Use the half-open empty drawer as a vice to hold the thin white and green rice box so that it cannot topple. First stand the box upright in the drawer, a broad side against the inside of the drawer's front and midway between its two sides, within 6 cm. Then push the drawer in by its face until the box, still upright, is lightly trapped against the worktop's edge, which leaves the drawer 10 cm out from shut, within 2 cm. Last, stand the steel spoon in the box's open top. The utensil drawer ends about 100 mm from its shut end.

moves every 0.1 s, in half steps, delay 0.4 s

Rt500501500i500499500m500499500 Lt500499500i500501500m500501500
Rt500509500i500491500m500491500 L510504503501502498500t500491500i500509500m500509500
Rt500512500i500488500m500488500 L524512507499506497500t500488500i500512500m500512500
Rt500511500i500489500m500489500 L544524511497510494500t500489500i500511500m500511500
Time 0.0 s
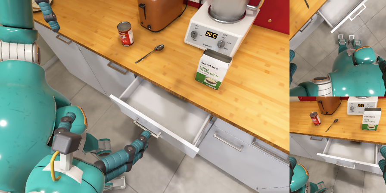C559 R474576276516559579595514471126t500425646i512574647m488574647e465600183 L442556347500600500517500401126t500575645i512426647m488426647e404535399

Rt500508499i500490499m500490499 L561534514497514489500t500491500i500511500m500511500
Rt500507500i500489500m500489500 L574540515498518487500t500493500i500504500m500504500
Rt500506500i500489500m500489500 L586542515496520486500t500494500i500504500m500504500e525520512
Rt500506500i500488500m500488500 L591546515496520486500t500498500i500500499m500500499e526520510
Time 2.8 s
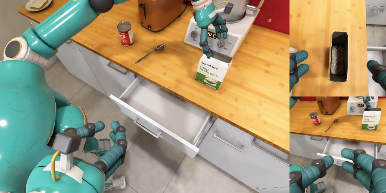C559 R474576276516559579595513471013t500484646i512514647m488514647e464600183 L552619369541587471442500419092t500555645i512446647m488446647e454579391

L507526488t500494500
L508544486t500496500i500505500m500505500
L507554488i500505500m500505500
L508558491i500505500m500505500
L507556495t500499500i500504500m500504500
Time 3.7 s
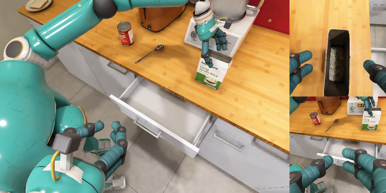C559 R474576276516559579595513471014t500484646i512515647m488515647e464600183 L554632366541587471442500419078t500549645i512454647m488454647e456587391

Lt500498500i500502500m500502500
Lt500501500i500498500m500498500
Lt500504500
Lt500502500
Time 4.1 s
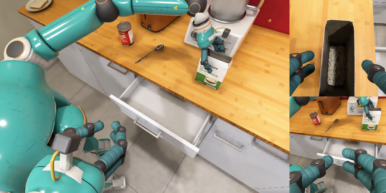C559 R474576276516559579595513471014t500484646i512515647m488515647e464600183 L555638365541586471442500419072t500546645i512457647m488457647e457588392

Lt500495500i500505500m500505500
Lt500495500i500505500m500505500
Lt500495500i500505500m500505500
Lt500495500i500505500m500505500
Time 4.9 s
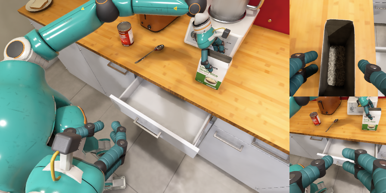C559 R474576276516559579595513471014t500484646i512515647m488515647e464600183 L555638365541586471442500419061t500540646i512462647m488462647e457588392

Lt500495500i500505500m500505500
Lt500495500i500505500m500505500
Lt500499500i500501500m500501500
Lt500491498i500506499m500506499
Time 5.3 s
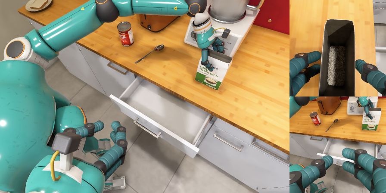C559 R474576276516559579595513471014t500484646i512515647m488515647e464600183 L555638365541586471442500419049t500534646i512468647m488468647e457588392

Lt500483495i500513497m500513497
Lt500477492i500517495m500517495
R502504501 L500496500t500479493i500517495m500517495
R509520500498502499500 L500480500t500478493i500518495m500518495
R517540503496504500500 L498460496
R525560505493508500500 L483442490
R532578509493510500500 L464436482e471448527
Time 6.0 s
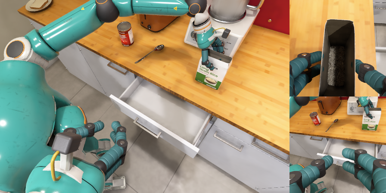C559 R474576276516559579595513471014t500484646i512515647m488515647e464600183 L555638365541587471442500419042t500529645i512471646m488471646e457588392

R537588512491510500500 L439450470
R540596514489510499500 L415472459
R543594518489512499500 L404488454
R544594520491512500500 L400498457
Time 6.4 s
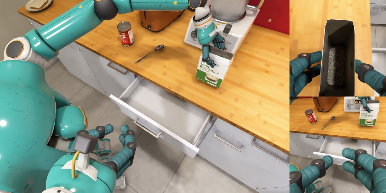C559 R478586277519562576593512467014t500484646i512515647m488515647e463606182 L552629364541586471442500419041t500529645i512471646m488471646e453581394

R541596517489512499500 L400502457
R539596513489512499500 L406500458e455470527
R539600513489512499500 L406502455e459470520
R540602514491510500500 L405504453e462476518
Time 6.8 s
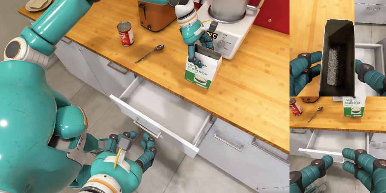C559 R488606280525567570590509458014t500484646i512515647m488515647e463615182 L534624355542586472442501418041t500529645i512471646m488471646e441572406

R537606516491510500500 L405514457e466480515
R533600519492510498500 L411520463e472486512
R530600520492510498500 L426546469
R529598519494508499500 L444570473
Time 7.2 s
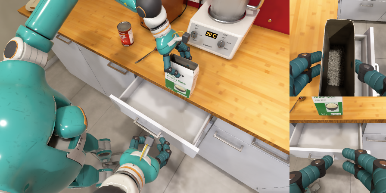C559 R496628283531572562587505451014t500484646i512515647m488515647e462624184 L514624346542586471442501418041t500529645i512471646m488471646e432567411

R526598515496506500500 L466590478
R521600512496504500500 L479602484
R517606510 L490602490e535536490
R515608511498502499500 L496594495
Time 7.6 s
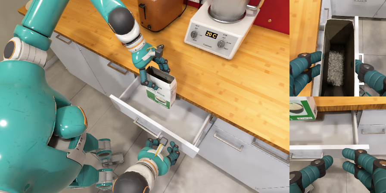C559 R504650287536575556583502445014t500484646i512515647m488515647e462635188 L496632338542586471442501418041t500529645i512471646m488471646e429566413

R509600508 L500580500
R506586506 L498572503
R504560505 L496552502
R501538505 L497534501
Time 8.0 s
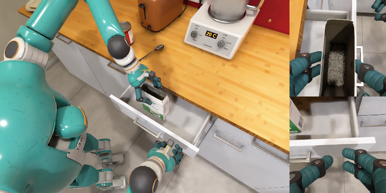C559 R508673290537576553582500443014t500484646i512515647m488515647e458646192 L492653335541586471442500419041t500529645i512471646m488471646e436574412

R499518502 L498516499
hold
hold
hold
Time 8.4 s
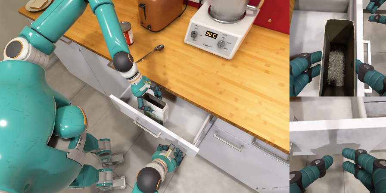C559 R510689291537576553582500443014t500484646i512515647m488515647e455652194 L492667335541587471442500419041t500529645i512471646m488471646e440582412

hold
hold
hold
hold
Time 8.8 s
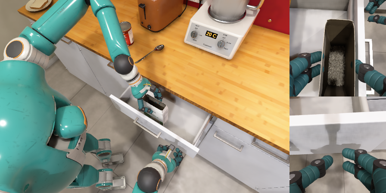C559 R509690291537576553582500442014t500484646i512515647m488515647e454652194 L492669335541586471442500419041t500529645i512471646m488471646e440583412

L499500497
L496504495
L495506493
L493504492
L495504493
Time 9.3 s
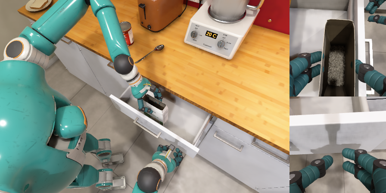C559 R509690291537576553582500442014t500484646i512515647m488515647e454652194 L492669335541586471442500419041t500529645i512471646m488471646e440583412

L498506496
L500508500
L500510500e505502496
L501510498
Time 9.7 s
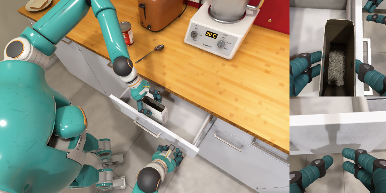C559 R509690291537576553582500442014t500484646i512515647m488515647e454652194 L491670333541586471442500419041t500529645i512471646m488471646e441584411

hold
R500500500 L500498500
hold
L500500500
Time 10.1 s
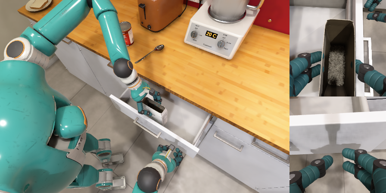C559 R509690291537576553582500442014t500484646i512515647m488515647e455652194 L491672333541586471442500419041t500529645i512471646m488471646e442585410

hold
hold
hold
Lt500480494i500517496m500517496
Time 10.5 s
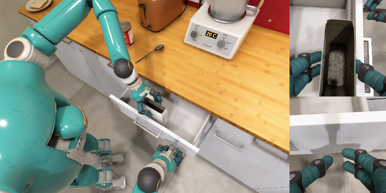C559 R509690291537576553582500442014t500484646i512515647m488515647e455652194 L491672333541586471442500419041t500529645i512471646m488471646e442585410

Lt500487498i500511499m500511499
Lt500506505i500494504m500494504
Lt500530505i500473504m500473504
Lt500542500i500464501m500464501
Lt500536497i500463497m500463497
L500500500t500522495
Li500488497m500488497
hold
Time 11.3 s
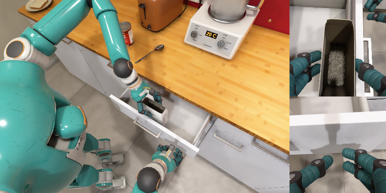C559 R509690291537576553582500442014t500484646i512515647m488515647e454652194 L491672333541586471442500419071t500545651i512457651m488457651e442585410

Lt500502499
Li500500499m500500499
L500488500t500491500i500509500m500509500
L499470502t500488500i500511500m500511500
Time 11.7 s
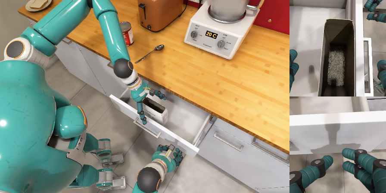C559 R509690291537576553582500442014t500484646i512515647m488515647e454652194 L491672333541586471442500419126t500574646i512427647m488427647e442585410

L499444502500498500500t500488500i500511500m500511500
L500420500t500492499i500510499m500510499
L499414506501486503500t500493499i500510499m500510499e473440499
L495424513500468504500t500494500i500511500m500511500
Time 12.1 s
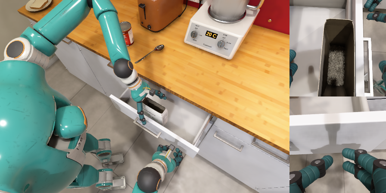C559 R509690291537576553582500442014t500484646i512515647m488515647e455652194 L491670333541586471442500419122t500570646i512432647m488432647e441583411

L493446521501454505500t500494500i500512500m500512500
L490472529500448507500t500493500i500512496m500512496
L491484532500444507500t500492500i500512493m500512493
L493486533500444507500t500492500i500513486m500513486
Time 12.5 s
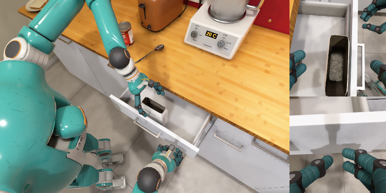C559 R510690291537576553582500442014t500484646i512515647m488515647e454652194 L491654334542587474449500414096t500558645i512445646m488445646e436572411

L494486531502446508500t500492497i500512487m500512487e505478482
L494486531502446508500t500491494i500511491m500511491e506478481
L492486530500444507500t500491491i500510496m500510496e505482482
L493488528500444507500t500489487i500503499m500503499e507484483
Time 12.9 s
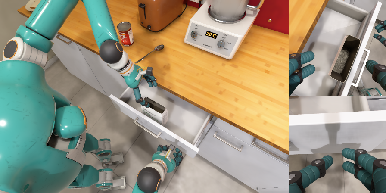C559 R509691291537576553582500442014t500484646i512515647m488515647e454652194 L489648341545589492486498401073t500551646i512460642m488460642e435569410

L493492528499446506500t500489489i500505499m500505499
L493496528498446508500t500491493i500503500m500503500
L495494529497446505500t500493497
L498498529495446504500t500494499i500501500m500501500
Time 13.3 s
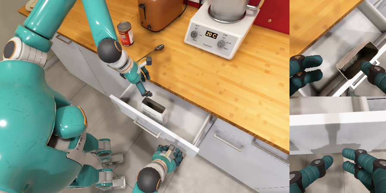C559 R510690291537576553582500442014t500484646i512515647m488515647e454652194 L487644348539591510527499404048t500539639i512474631m488474631e436565406

L497502530495444504500t500505503i500501500m500501500e502498497
L496502532494444506500t500497500i500499500m500499500e500500500
L496502532494446503500t500497500i500499500m500499500e496500502
L494504531494446503500i500499500m500499500
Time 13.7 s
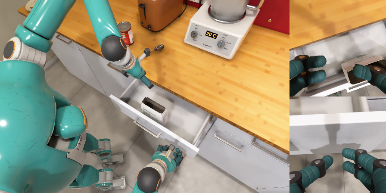C559 R509690291537576553582500442014t500484646i512515647m488515647e455652194 L485643355529593521563499422034t500528629i512477631m488477631e437564405

L495500529494446503500i500501500m500501500
L495500529494446506500i500501500m500501500
L494500531494446503500
L494500535495444501500
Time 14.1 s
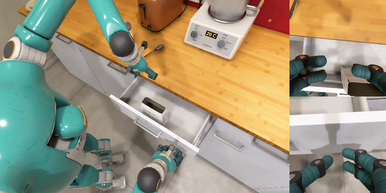C559 R509690291537576553582500442014t500484646i512515647m488515647e454652194 L484644361516595526589498454032t500525630i512476631m488476631e436564406

L494500535493444500500e484502516
L495500534494446499500e481500517
L493500533495446497500e481502517
L492500534493446496500e475500520
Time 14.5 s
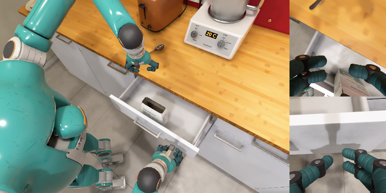C559 R509690291537576553582500442014t500484646i512515647m488515647e454652194 L482644368502597525600499494030t500524630i512477631m488477631e434566408

L492500534493446496500e474504522
L492498534493446496500
L493500533493446496500
L492504534495446497500
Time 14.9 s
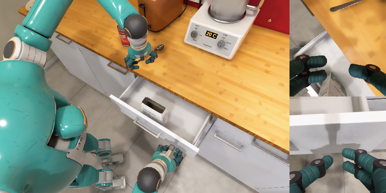C559 R509690291537576553582500442014t500484646i512515647m488515647e455652194 L481644375494598519594499535030t500524630i512477631m488477631e430566412

L492502534496444495500
L491506532496444495500
L490512533496446495500
L489516535497446494500
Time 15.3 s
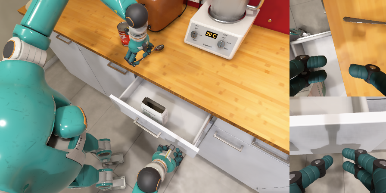C559 R509691291537576553582500442014t500484646i512515647m488515647e454652194 L479644382491599511572499569030t500524630i512477631m488477631e424568417

L490520533500446493500e470502515
L491524532500446493500
L494524531500446493500
L494524531501446494500
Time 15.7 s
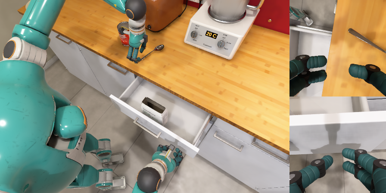C559 R509690291537576553582500442014t500484646i512515647m488515647e454652194 L477646390492600504538499593030t500524630i512477631m488477631e417570422

L492526530502446492500
L489524531500446491500
L489522531500448493500
L491522527501454494500
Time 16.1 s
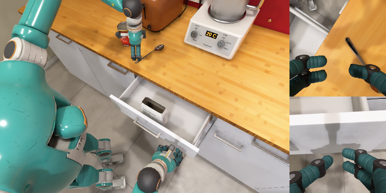C559 R510690291537576553582500442014t500484646i512515647m488515647e455652194 L475651396496600501498499600030t500524630i512477631m488477631e412571425

L494518522500464496500
L497514514499474497500
L500508509501486498500
hold
